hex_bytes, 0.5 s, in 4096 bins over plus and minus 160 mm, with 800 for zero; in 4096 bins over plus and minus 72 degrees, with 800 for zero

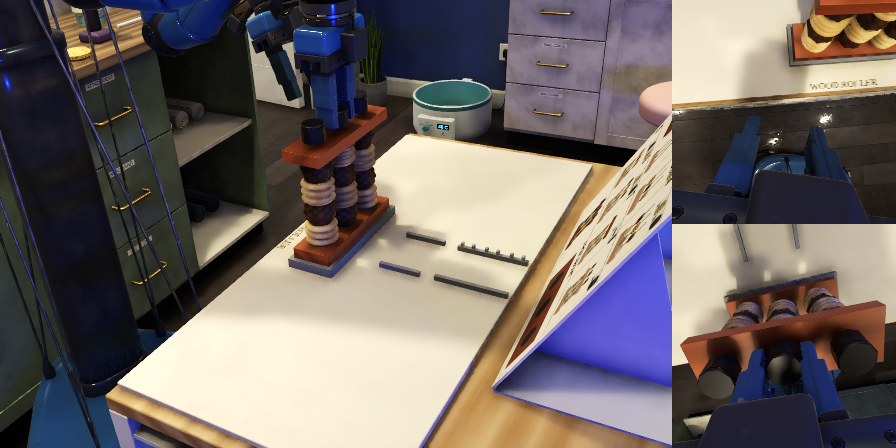R -25 354 901, 0 100 0, -54 0 -84, 30. L -75 377 1080, 30 91 -30, -71 0 -70, 41. Base. Camera 559, -4 50 86, 100 7 0

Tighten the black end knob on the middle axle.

8087F67F67FF800E98B6F8008008008008008008F2800800800
